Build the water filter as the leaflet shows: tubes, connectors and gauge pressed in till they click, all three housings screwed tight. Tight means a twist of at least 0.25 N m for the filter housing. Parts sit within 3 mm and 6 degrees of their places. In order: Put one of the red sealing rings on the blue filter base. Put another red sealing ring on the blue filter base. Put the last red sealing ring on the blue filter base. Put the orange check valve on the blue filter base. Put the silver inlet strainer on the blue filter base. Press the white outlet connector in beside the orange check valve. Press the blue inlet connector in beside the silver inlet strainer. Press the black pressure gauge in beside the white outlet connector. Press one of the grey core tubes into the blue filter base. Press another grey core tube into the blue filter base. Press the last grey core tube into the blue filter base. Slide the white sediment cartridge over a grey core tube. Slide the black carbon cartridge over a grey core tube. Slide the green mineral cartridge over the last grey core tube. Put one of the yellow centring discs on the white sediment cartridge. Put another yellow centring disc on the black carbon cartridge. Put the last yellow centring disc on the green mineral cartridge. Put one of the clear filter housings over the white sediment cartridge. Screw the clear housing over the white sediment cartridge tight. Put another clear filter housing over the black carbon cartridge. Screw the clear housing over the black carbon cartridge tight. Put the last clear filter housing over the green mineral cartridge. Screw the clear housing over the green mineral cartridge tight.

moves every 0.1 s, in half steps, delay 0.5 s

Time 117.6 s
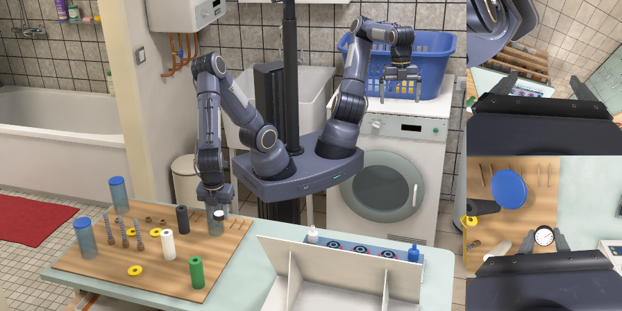C528 R479750616504599514596500472038e472640665 L637697704498598480599500489110e622652791

R608500478
R607502477
R605508479
R604516481499500497500
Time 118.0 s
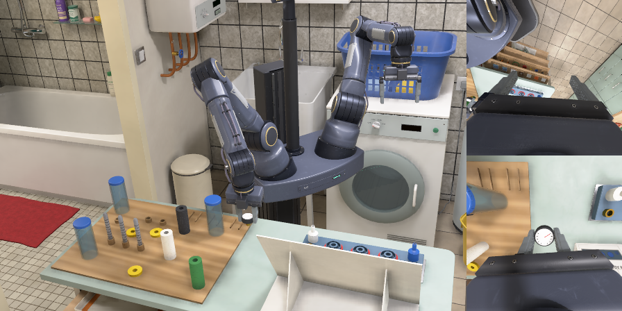C528 R499750611503599515596501473038e472643659 L637697704498598480599500489110e622652791

R587530486
R566546491
R539546495e522536457
R513534499
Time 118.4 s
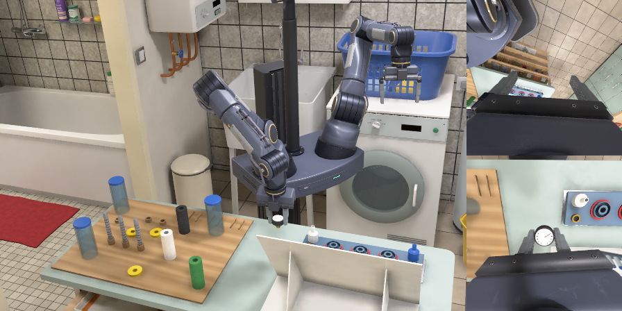C528 R526751606503599515596501473038e478652641 L637697704498598480599500489110e622652791

R500518500
R499508502
R497502501
hold
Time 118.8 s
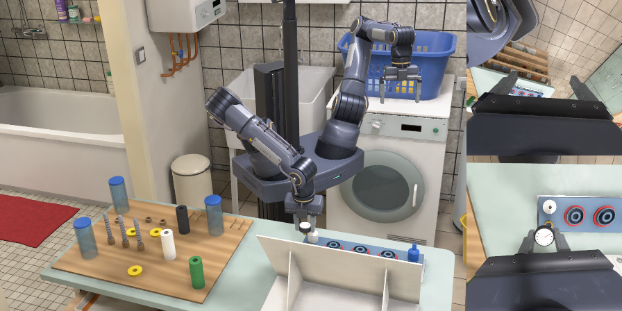C528 R542758603504599515596500473038e485658631 L637697704498598480599500489110e622652791

hold
hold
hold
hold
